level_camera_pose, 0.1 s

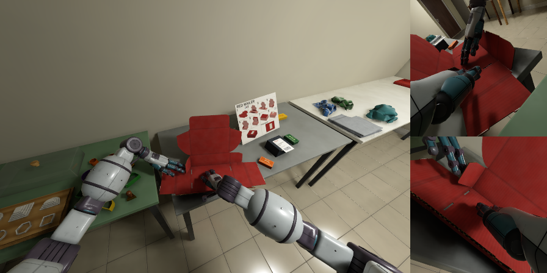R 51 738 355, 1 100 -6, -21 6 98, 35, tips 72 128 92, 37 177 120, 6 190 126. L -249 709 462, 0 100 1, -100 0 -7, 35, tips 72 -128 91, 38 -178 119, 6 -189 126. Base. Head 0 42. Camera 1516, 0 67 74, 100 0 0
R513685339501600494479506598035t500500500i500500500m500500500 L438677365500600501400500493035t500500500i500500500m500500500 B500500500 E500500

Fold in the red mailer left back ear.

R513687338502599487480513597020i500501500m500487513 L442678364500600501400500493035i499500500m501500500
